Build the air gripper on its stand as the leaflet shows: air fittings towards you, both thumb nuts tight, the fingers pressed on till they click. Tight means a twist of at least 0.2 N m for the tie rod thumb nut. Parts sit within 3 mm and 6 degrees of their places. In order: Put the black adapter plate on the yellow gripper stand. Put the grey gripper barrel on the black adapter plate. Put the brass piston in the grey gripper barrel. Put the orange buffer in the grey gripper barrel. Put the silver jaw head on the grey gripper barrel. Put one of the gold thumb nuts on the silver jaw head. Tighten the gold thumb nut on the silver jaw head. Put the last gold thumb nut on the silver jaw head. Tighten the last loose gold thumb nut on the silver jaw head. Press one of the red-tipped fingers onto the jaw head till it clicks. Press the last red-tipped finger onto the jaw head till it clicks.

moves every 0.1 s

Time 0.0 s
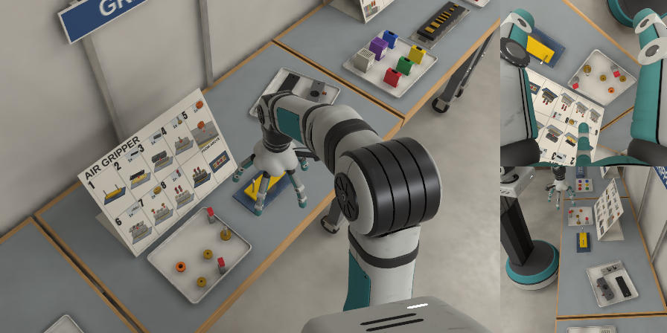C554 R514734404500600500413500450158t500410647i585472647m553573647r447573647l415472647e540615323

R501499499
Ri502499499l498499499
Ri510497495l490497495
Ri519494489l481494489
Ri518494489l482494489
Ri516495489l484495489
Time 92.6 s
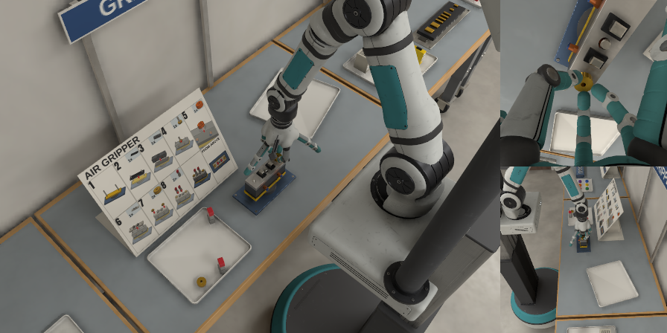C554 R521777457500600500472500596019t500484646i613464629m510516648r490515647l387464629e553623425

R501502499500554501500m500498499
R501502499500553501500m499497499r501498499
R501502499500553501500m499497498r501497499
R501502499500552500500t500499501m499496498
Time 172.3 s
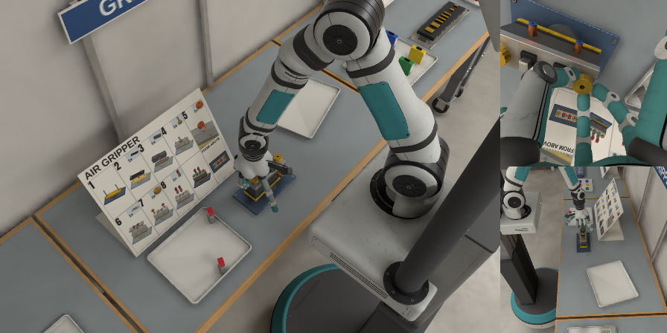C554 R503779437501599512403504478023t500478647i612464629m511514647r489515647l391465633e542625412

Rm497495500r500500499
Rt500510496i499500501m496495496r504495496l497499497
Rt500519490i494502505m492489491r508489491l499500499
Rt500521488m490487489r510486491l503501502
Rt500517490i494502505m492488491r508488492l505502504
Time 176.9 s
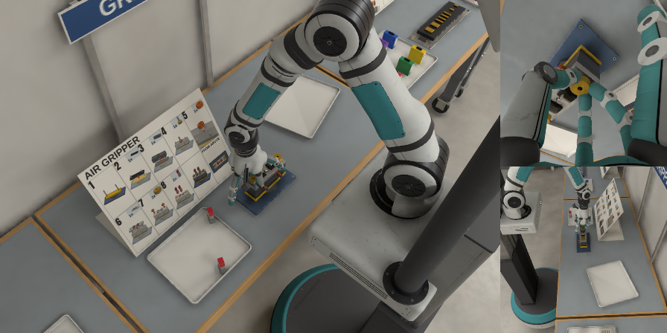C554 R502779437512599504444503583017t500482646i589471645m509510645r491516646l412472645e539627415

Rt501523485
R502499500t501523485
Rt501523485
Rt501523485
Rt501512493m493496496r504487493
Rt500501500m500499500r500499500
Rt500499500m500501500r499500500
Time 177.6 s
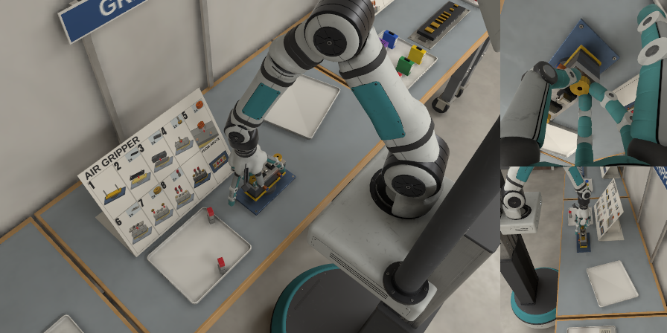C554 R502779437512599504444503582019t500481646i589471645m509511646r491516646l412472645e538627414

Rm500501500r499500500
Rt500499499
Ri502499499m500502499r498500499l498499499
Rt500498499m501503499r497501499
Rt500498500
Rt500499500
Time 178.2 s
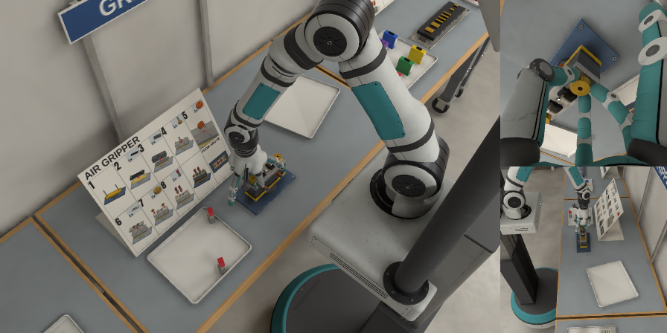C554 R502779437512599504444503583025t500478645i591471645m511514645r488518646l410471644e538627415

Rt500501500
Rt500501501i510497494m502503501l490497495
Rt500500501i515495490r499500501l487496492
Ri516495489l484495490
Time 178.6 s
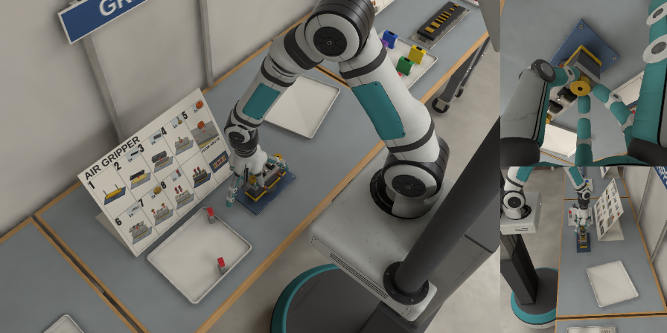C554 R502779437512599504444503583027t500478646i598468641m512516645r487519646l403469641e538627415

Ri512496491m501502501l486495490
Ri509497493l489496492
hold
Ri503499497
Rl499500499
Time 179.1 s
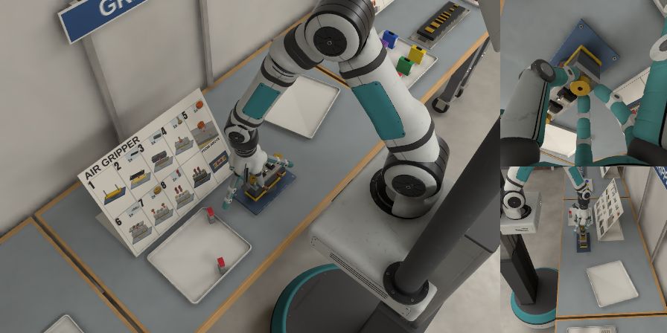C554 R502779437512599504444503583029t500478647i612464630m513518646r487519647l388464630e538627415

hold
R503499500
R506499501500501500500i501500499l498499498
R507499501500490500500
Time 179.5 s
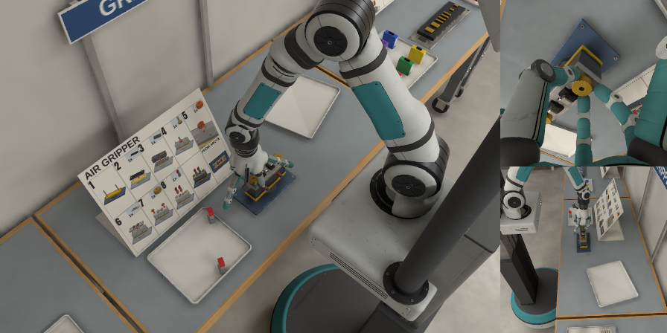C554 R503779437512599504445503583029t500478647i612464629m513518646r487519647l389464631e539627415

R504499500500468500500
R502499499500451500500l499500499
R502499499500446500500
R502499500500446500500
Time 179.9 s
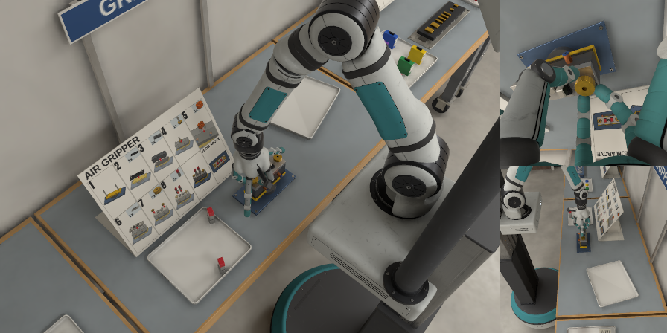C554 R503779437508599510407503536029t500478647i613464629m513518646r487519647l388464630e540626413

R502499500500445500500
R501498500500457500500l498499498
R502498500500479499500
hold
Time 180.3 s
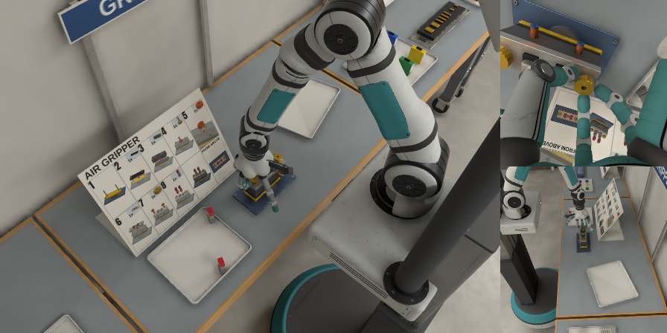C554 R503779437501599512403504478029t500478647i613464629m513518646r487519647l388464630e542624412

Rl499500499
hold
hold
R500500499t500503500m498498500r502497500
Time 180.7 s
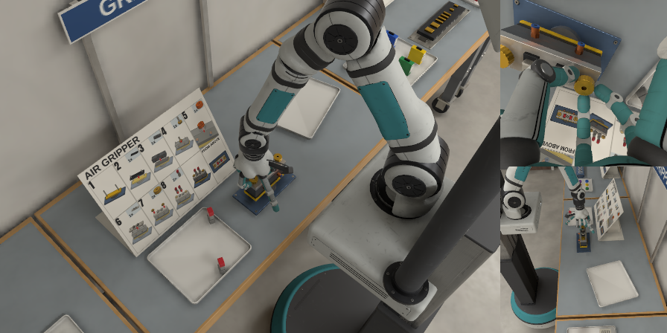C554 R503779437502599512403505478029t500478647i613464629m513518646r487519647l388464630e542624412

R499500499t500505500m497496500r503496500
Rt500505500r503495500
Rt500501500m497496500r503495500
Rt500500499m497496500r500499499
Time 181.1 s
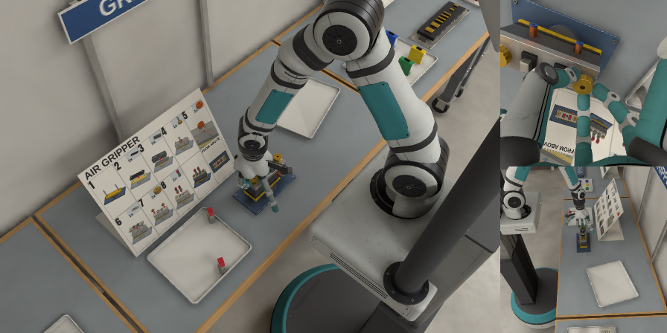C554 R503779437502599512403505478023t500479647i613464629m511515647r489515648l389464631e541625412

Rt500507497i499500501m497496498r504495497l499500499
Rt500517491i496501503m493490493r508489492l501500501
Rt500524486i494502505m489486488r512484488l505501504
Rt500519489i494502505m491488491r510486490l507502506
Rt500518490i494502505r510487491l507502506
